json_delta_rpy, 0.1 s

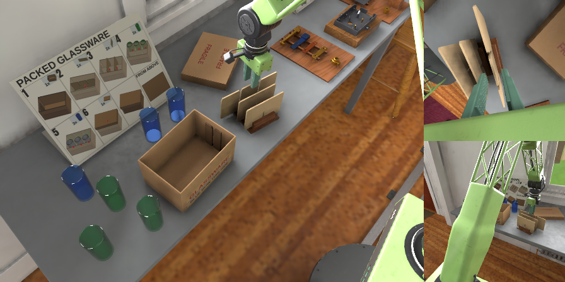R 731 -151 116, 0 0 -100, 94 -35 0, 28. Base. Camera 390 540 907, 32 -46 -83, -81 -59 1

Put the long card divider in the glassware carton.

{"arm": {"position": {"x": 0.6, "y": -0.4, "z": -8.4}}}
